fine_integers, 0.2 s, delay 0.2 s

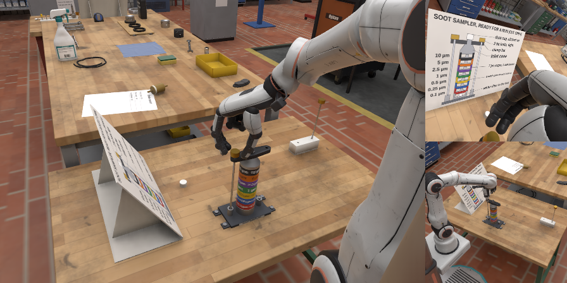R 517 -8 256, 0 0 -100, 74 67 0, 33, tips 21 39 177, 34 93 178, 9 94 178, -14 57 94, -30 55 85. Base. Camera -100 295 725, 78 -30 -55, -34 -94 3
51722,-817,25565,12724,28658,-32,3340,2098,3892,17670,3381,9317,17753,941,9409,17822,-1403,5683,9375,-3044,5533,8454,0,0,0

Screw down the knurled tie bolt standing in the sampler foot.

51795,-969,25760,9005,30117,52,3366,2083,3905,17669,3379,9324,17751,944,9430,17825,-1407,5684,9377,-3027,5533,8466,0,4,0
